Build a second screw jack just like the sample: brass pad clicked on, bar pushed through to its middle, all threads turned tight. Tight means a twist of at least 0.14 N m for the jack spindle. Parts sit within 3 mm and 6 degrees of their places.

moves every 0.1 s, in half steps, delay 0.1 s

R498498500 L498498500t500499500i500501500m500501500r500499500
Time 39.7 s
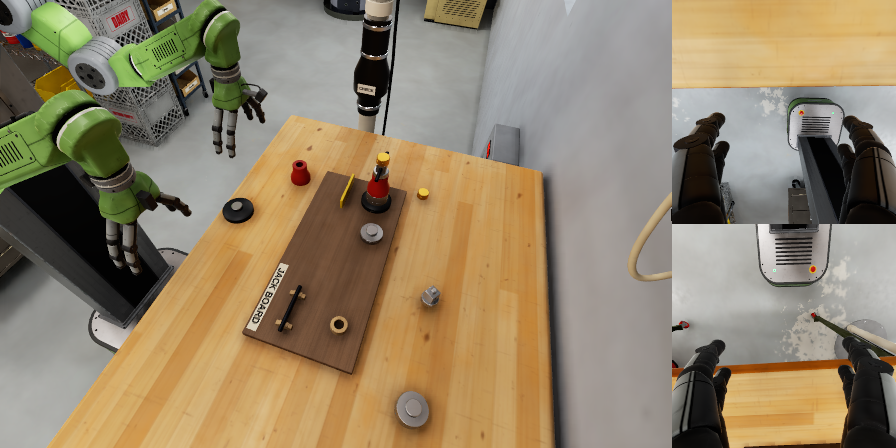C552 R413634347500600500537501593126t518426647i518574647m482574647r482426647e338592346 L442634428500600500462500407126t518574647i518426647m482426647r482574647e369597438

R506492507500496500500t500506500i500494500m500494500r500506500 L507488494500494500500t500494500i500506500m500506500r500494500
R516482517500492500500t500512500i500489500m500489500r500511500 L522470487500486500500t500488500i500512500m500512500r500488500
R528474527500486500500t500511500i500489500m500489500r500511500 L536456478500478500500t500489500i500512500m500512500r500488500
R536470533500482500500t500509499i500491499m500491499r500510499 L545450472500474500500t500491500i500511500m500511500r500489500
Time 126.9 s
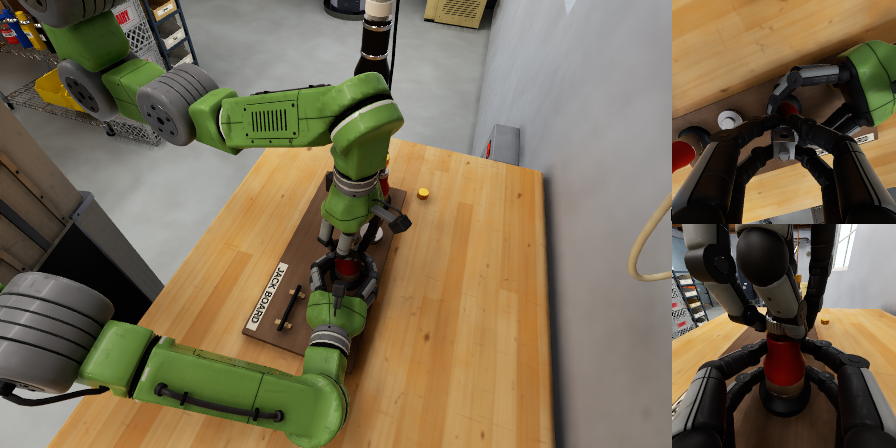C552 R506630330520518596598499480027t518479646i518522646m482529646r482472646e426582280 L507617331500600500433500426007t520511645i518488646m482490645r482511645e441574366

Lt499510501i500490501m500488502r500511502
Lt499504501i500495501m500495501r500505501
Lt499500500i500499500m500499500r500501500
Li500501500
L500498502500494500500t500499500
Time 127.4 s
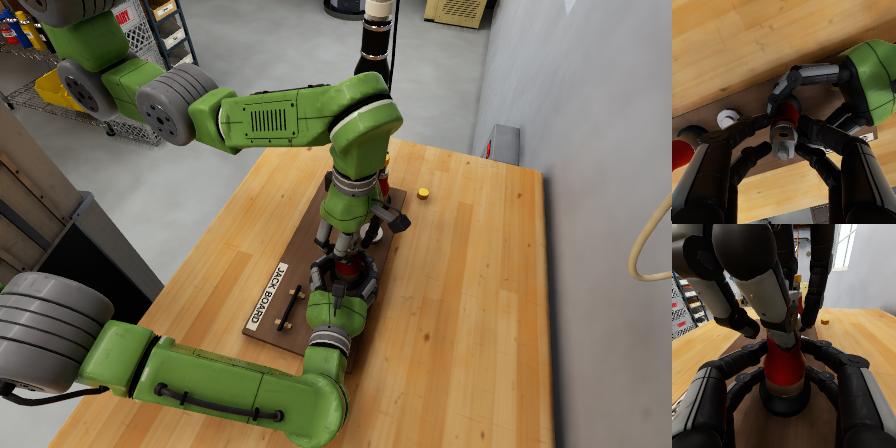C552 R506630330520518596598499480027t518479646i518522646m482529646r482472646e426583280 L506617331500600500433500426028t518522647i518478647m482478647r482521647e441574366

L500498500500458500500m500501500
L498498500500420500500
L498500500500400500500
L498500500500396500500
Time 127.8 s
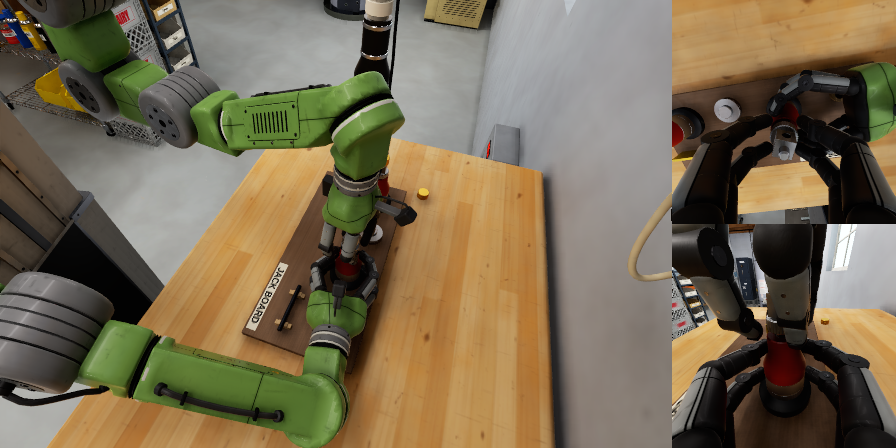C552 R506630330520518596598499480027t518479646i518522646m482529646r482472646e426582280 L507617331500600500449500414026t518521647i518479647m482479646r482521646e441576366

L498500500500396500500
L498498500500396500500e504508498
L500498500500398500500e502500498
L500498500500398500500e502496498
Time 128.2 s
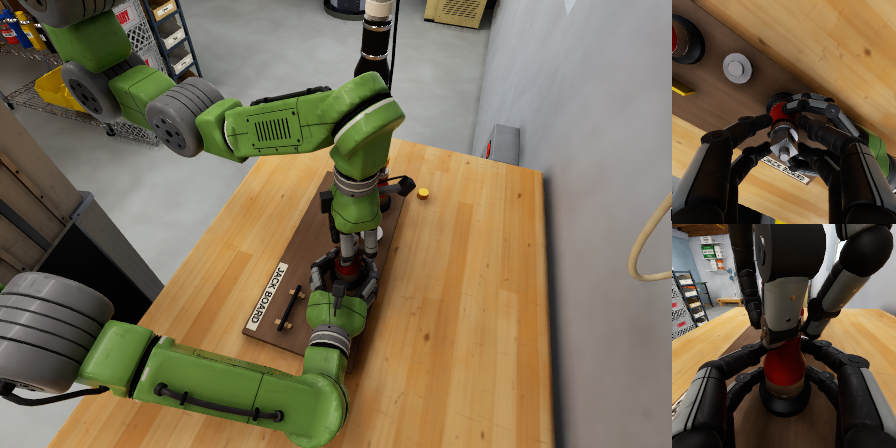C552 R506630330520518596598499480027t518479646i518522646m482529646r482472646e426582280 L507617331500600500532500405025t518521647i518479647m482480647r482521646e442579366

L498500500500396500500
L498498500500396500500e504502498
L498498500500396500500e500496500
L498498502502398500500e500494500
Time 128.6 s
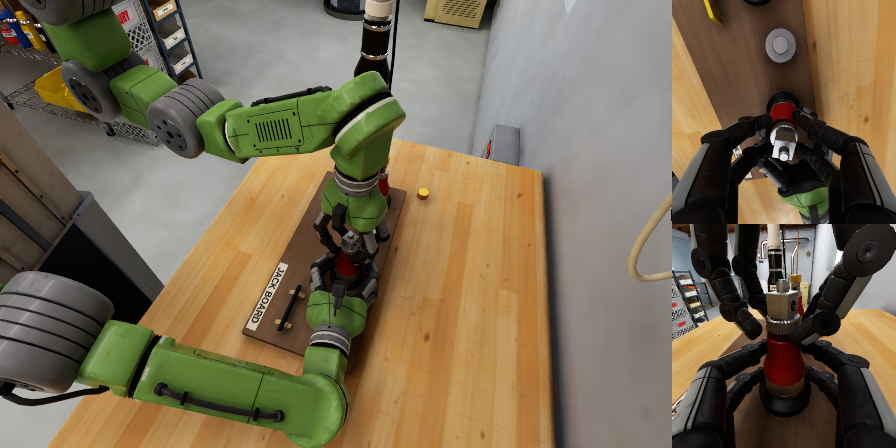C552 R506630330520518596598499480027t518479646i518522646m482529646r482472646e426582280 L507617331500600500583500445025t518521647i518479647m482480647r482521646e443580365

L498500502502398500500e502500498
L500500502500396500500e504502500
L500500502500396500500e500500500
L498500502500396500500e500498500
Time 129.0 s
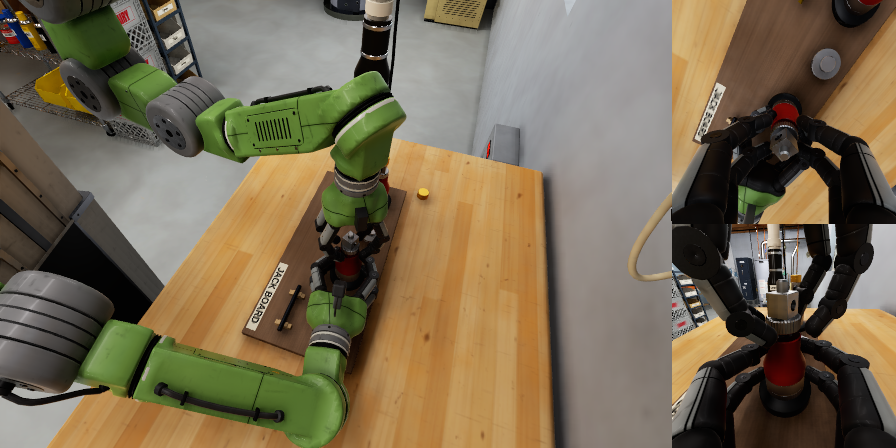C552 R506630330520518596598499480027t518479646i518522646m482529646r482472646e427582280 L507617331500600500597500526025t518521647i518479647m482480647r482521646e443579365

L498500500500398500500e502500498
L498498500500398500500e504502500
L500498502500396500500e502500498
L500498502500396500500e500498500
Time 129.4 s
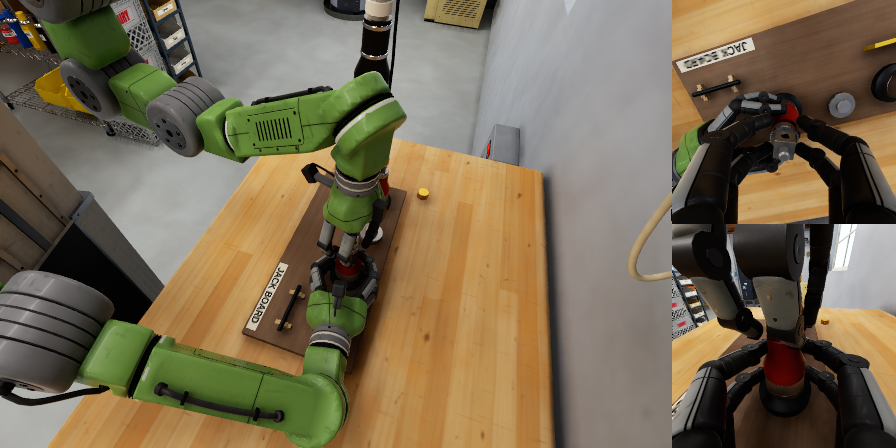C552 R506630330520518596598499480027t518479646i518522646m482529646r482472646e427582280 L507617331500600500552500585025t518521647i518479647m482480647r482521646e443579365

L498500502500396500500e502500500
L498500502500398500500e502502500
Re502504500 L498500502500398500500e500498500
L498498502500396500500e502498500
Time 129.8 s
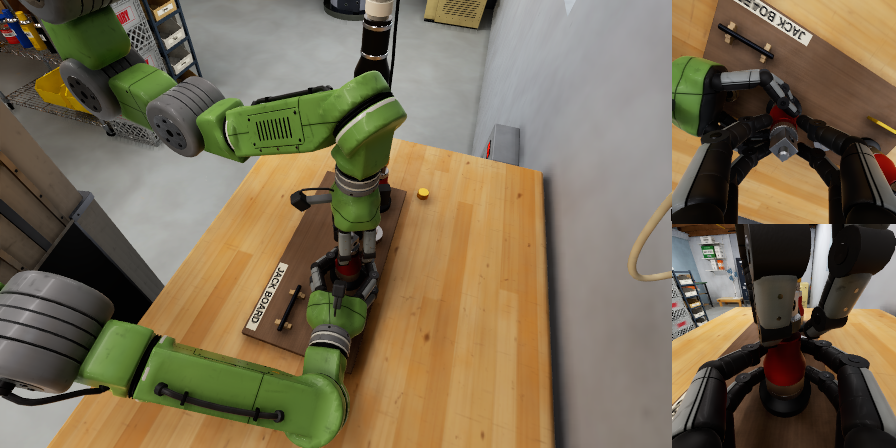C552 R506630330520518596598499480027t518479646i518522646m482529646r482472646e427582280 L507617331500600500479500598025t518521647i518479647m482480647r482521646e443579366

L498498502500396500500e502502500
L498498502500396498500e502502500
L498498502500396500500e502500500
L498498500500396500500e502498500
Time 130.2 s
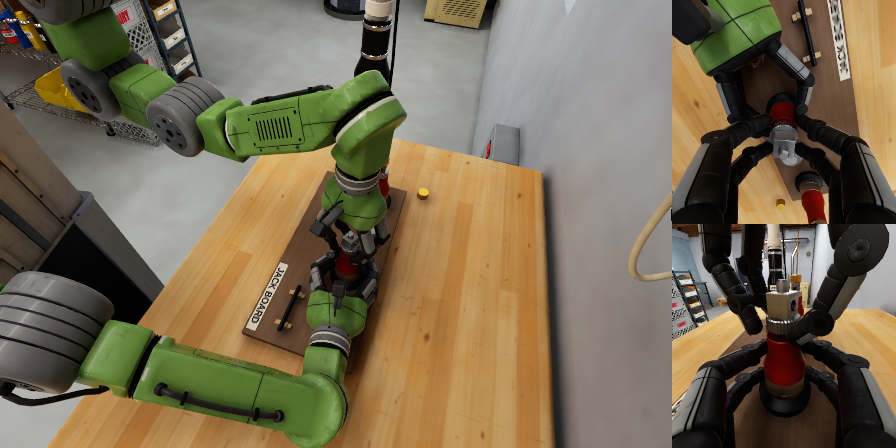C552 R506630330520518596598499480027t518479646i518522646m482529646r482472646e426582280 L507617331500600500423500564025t518521647i518479647m482480647r482521646e443579366

L498498500500396500500
L496498502500404500500
L496500502500440500500
L496500502500478500500
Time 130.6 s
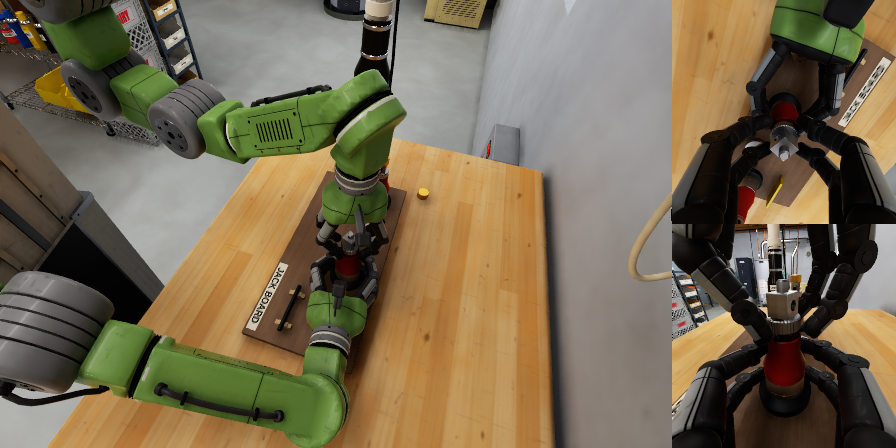C552 R506630330520518596598499480027t518479646i518522646m482529646r482472646e426582280 L507617331500600500401500486025t518521647i518479647m482480647r482521646e443581365

L498500500500496500500
hold
hold
Lt500497500i500503500m500503500r500498500
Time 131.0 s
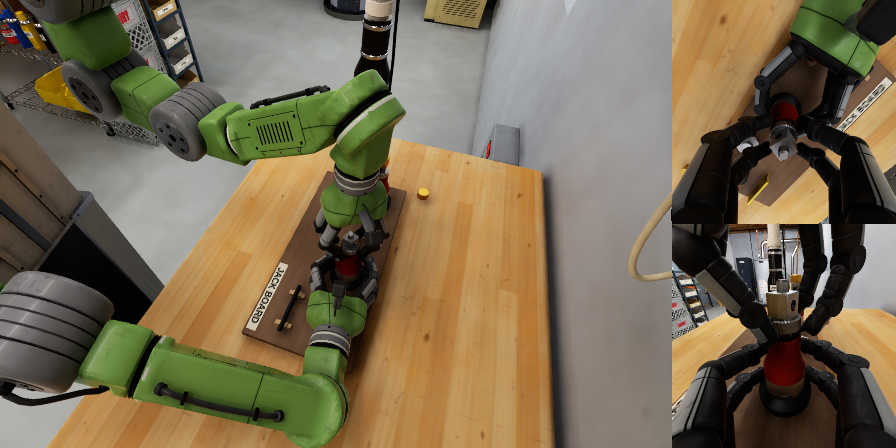C552 R506630330520518596598499480027t518479646i518522646m482529646r482472646e426582280 L507617331499600500403499476025t518521647i518479647m482480647r482521646e443581365

Lt500495500i500505500m500505500r500496500
Lt500495500i500505500m500505500r500496500
Lt500495500i500505500m500505500r500496500
Lt500495500i500505500m500505500r500495500
Lt500497500i500505500m500505500
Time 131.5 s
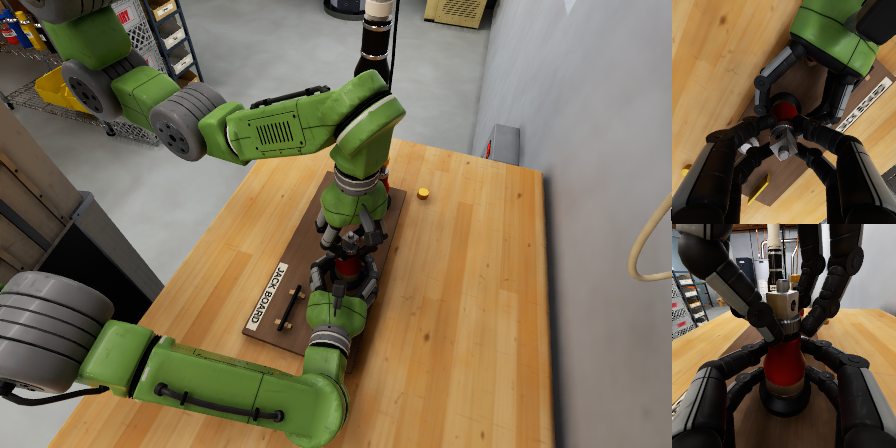C552 R506630330520518596598499480027t518479646i518522646m482529646r482472646e426582280 L507617331499600500403499476015t518516647i518484647m482485647r482517646e443581365

Lt500500499i500500499m500505500r500495500
Li500499499m500506500r500495500
Lm500506499r500495500
Lm500507499r500501500
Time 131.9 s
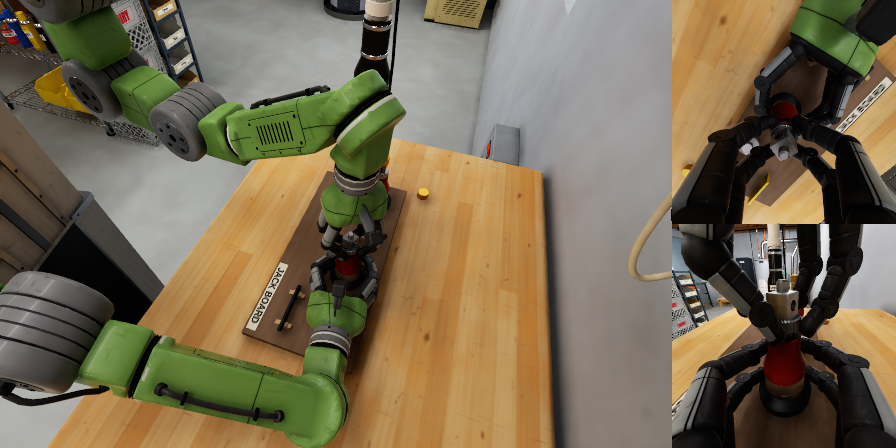C552 R506630330520518596598499480027t518479646i518522646m482529646r482472646e426582280 L507617331499600500403500476014t518515647i518485647m482489647r482512647e443581365

Lt500497499i500505498m500506497r500496498
Lt500491497i500513496m500513494r500488495
Lt500486494i500519492m500519490r500481491
Lt500490496i500513495m500513494r500488495
hold
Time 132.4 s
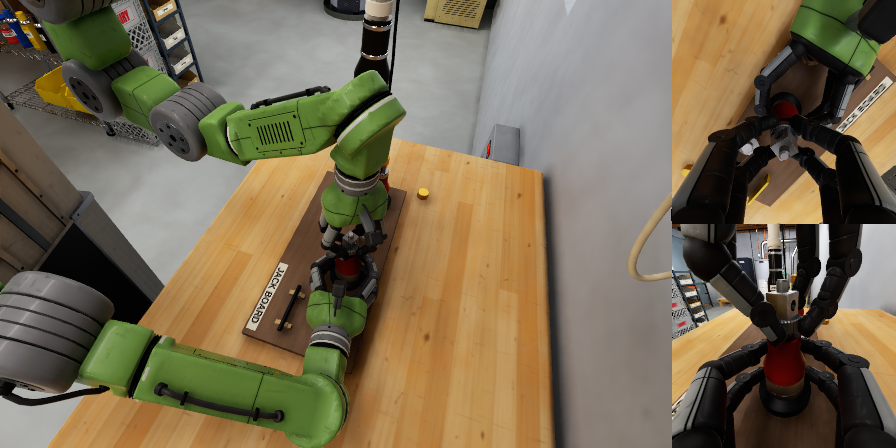C552 R506630330520518596598499480027t518479646i518522646m482529646r482472646e426582280 L507617331499600500403499476010t519513646i518487646m482493646r482507645e443581365

Lr500491496
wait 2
L498498500500540500500
L498498500500580500500
L498498500500596500500t499491496i500514494
L500498500500596500500t499489495i500516493m500513493r500488494
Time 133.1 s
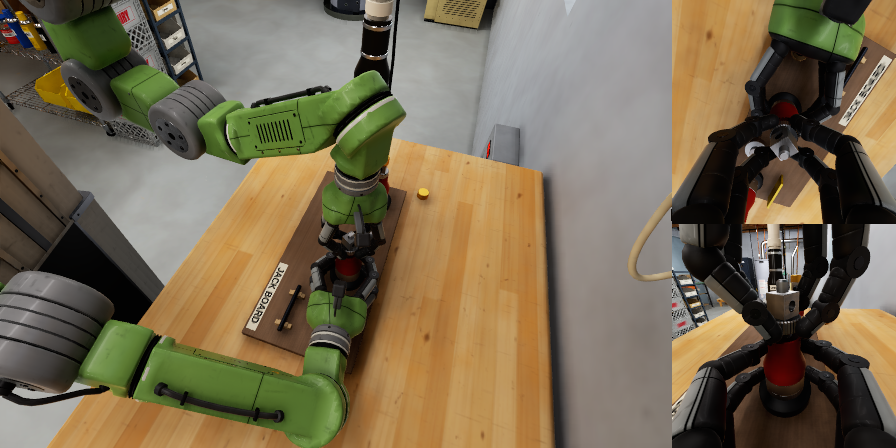C552 R506630330520518596598499480027t518479646i518522646m482529646r482472646e426582280 L507617331500600500400499504011t519513646i518487646m482493646r482507645e443580365

L500498500500596500500t499488495i500518492m500515492r500487493
L498498500500596500500t499487495i500519492m500516492r500486493
L498498500500598500500
L498498500500598500500e500496500
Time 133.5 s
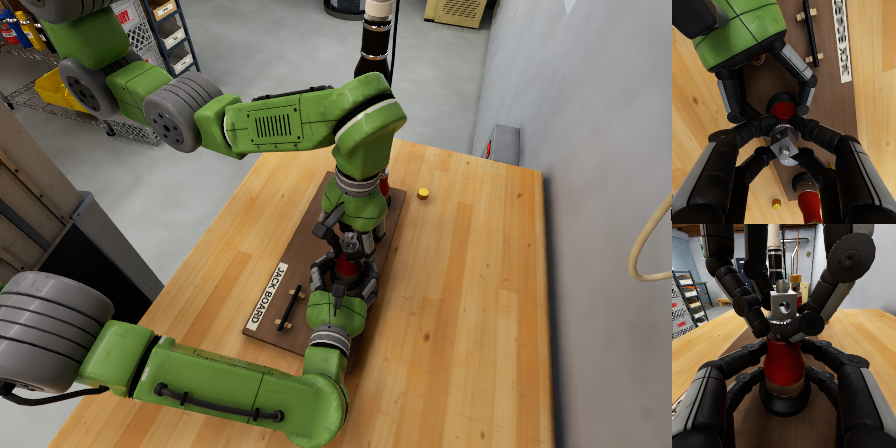C552 R506630330520518596598499480027t518479646i518522646m482529646r482472646e426582280 L507617331500600500426499568010t519513646i518487646m482494646r482507645e442577366

L498498500500596500500
L498498500500596500500e500500500
L496498500500596500500e500500500
L496498500500598500500e500502500
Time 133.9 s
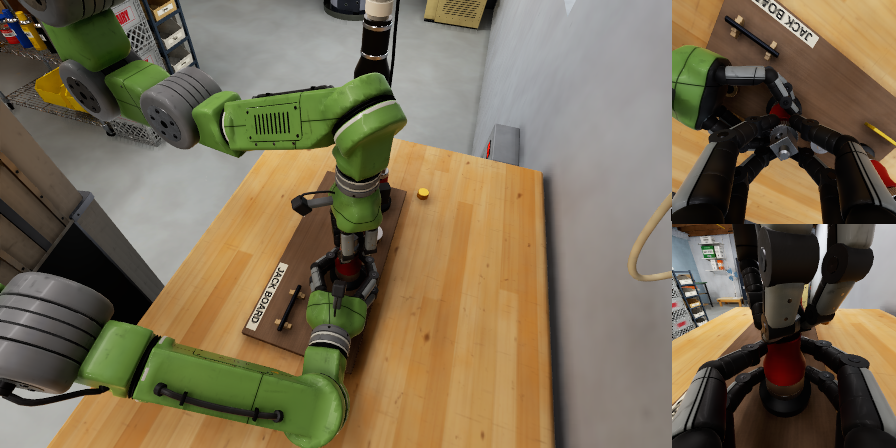C552 R506630330520518596598499480027t518479646i518522646m482529646r482472646e426583280 L507617331500600500488500599010t519513646i518487646m482494646r482507645e442576366

L496498500500598500500e500500500
L496498502500598500500e500502500
L496498502500596500500
L496498502500596500500
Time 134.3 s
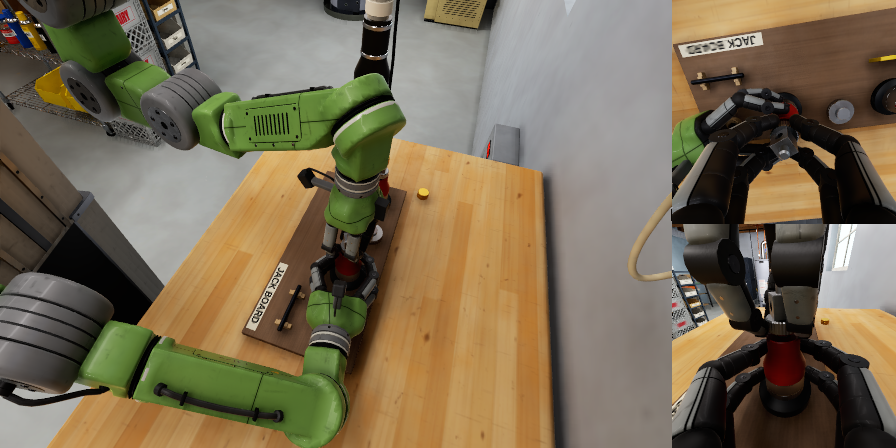C552 R506630330520518596598499480027t518479646i518522646m482529646r482472646e426583280 L507617330500600500557500582010t519513646i518487646m482494646r482507645e442576366

L498498502500598500500
L498498502500596500500t500488494i500518492m500517491r500484492
L498498502500596500500
L496498504500596500500
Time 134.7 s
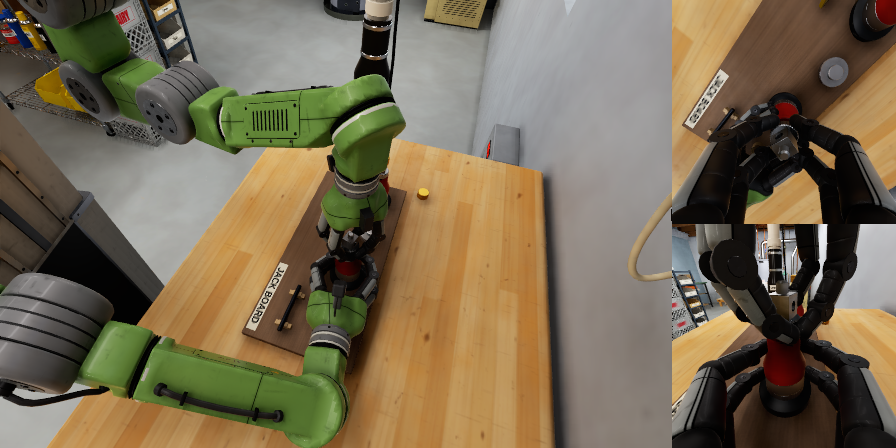C552 R506630330520518596598499480027t518479646i518522646m482529646r482472646e426583280 L507618330500600500597500526010t519513646i518487646m482494646r482507645e441573366

L498498504500596500500
L498498504498598500500
L498498504498598500500
L500498504500596500500
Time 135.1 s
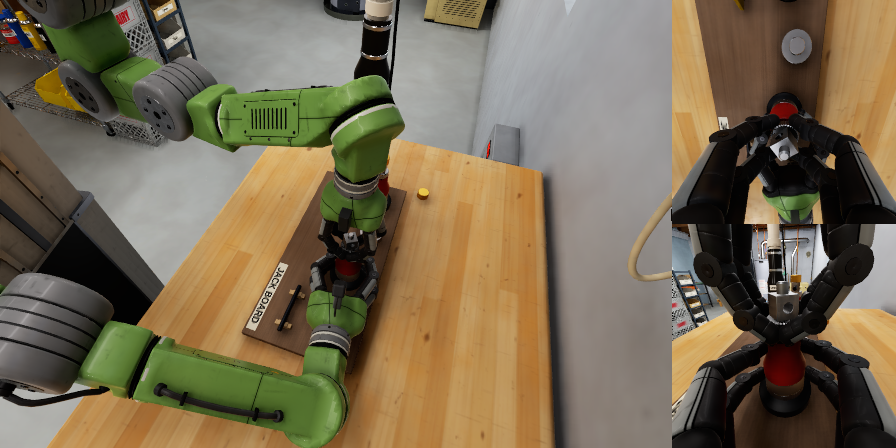C552 R506630330520518596598500480027t518479646i518522646m482529646r482472646e426583280 L506618330500600500590500457008t520512645i518487646m482494645r482507645e441572366

L500498502500596500500
L500498502500598500500
L498498504498598500500
L498498502498596500500
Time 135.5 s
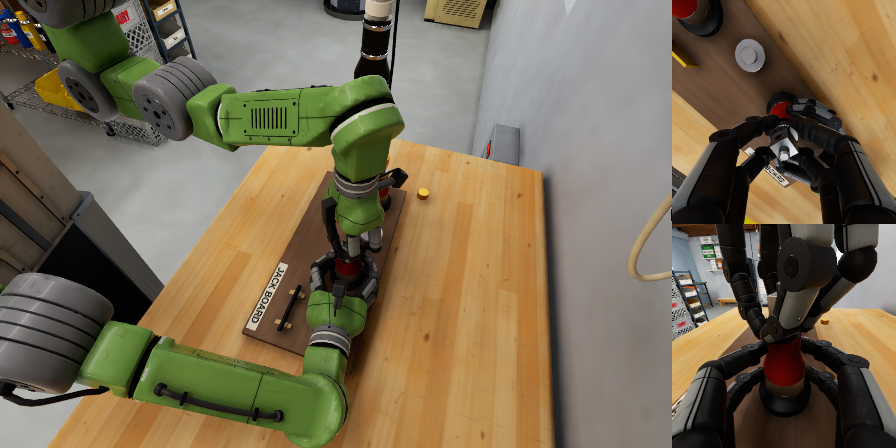C552 R506630330520518596598500480027t518479646i518522646m482529646r482472646e426583280 L506618331499600500540501408008t520512645i518487646m482494645r482507645e441572366

Rt501513495i499482493m499482495r499518495 L500498502500596500500
Ri499482493m499482495r499518495 L500498500500598500500
Ri499482493m499482495r499518495 L500498500498598500500
Ri499482493m499482495r499518495 L500498502498590500500
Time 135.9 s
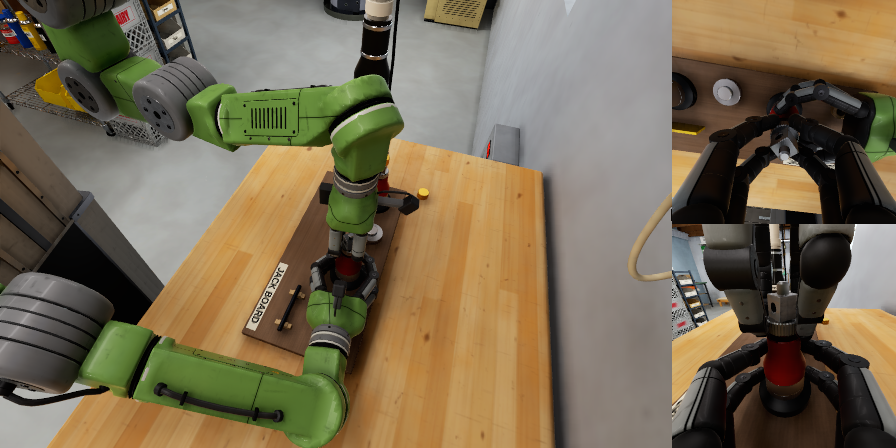C552 R506630330520518596598500480027t519479646i518522646m482529646r482472646e426583280 L507618331500600501470500405008t520512645i518487646m482494645r482507645e440572366

Ri499482494m499482496r499518496 L498498502500556500500
Ri499482494m499482496r499518496 L498498500500522500500
R498498500i499482494m499482496r499518496 Lt499491497i500514494m500514493r500487494
Ri499482493m499482495r499518495e502498500 Lt499493497i500512495m500511494r500490495e506522496
